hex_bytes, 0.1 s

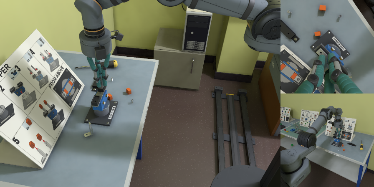R -147 599 735, 0 100 0, 99 0 -17, 10. Base. Camera 733, 0 67 75, 100 1 0

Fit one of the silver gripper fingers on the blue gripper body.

7FE80680F800800800F29800800800
